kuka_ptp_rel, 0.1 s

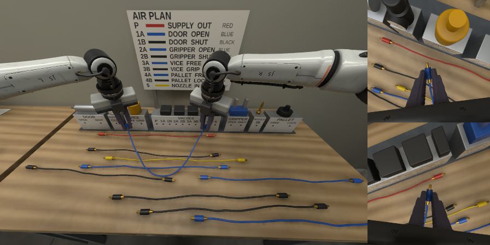R joints 107 23 -104 89 -84 80 -85, 531 -92 102, 18 -2 -98, -50 -86 -7, 14. L joints 104 42 -99 92 -90 88 -102, 537 239 103, 15 8 -98, 47 -88 0, 14. Torso joints 327. Base. Head 0 41. Camera 154 0 454, 75 0 -66, 0 -100 0

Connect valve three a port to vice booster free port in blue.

R: PTP_REL {A1 -1.11, A2 -1.18, A3 0.73, A4 -1.73, A5 0.05, A6 -1.05, A7 -6.10}
R: GRIP(0.0)
L: PTP_REL {A1 -0.33, A2 0.77, A3 -0.29, A4 -0.74, A5 0.20, A6 -1.45, A7 -7.35}
L: GRIP(0.1)
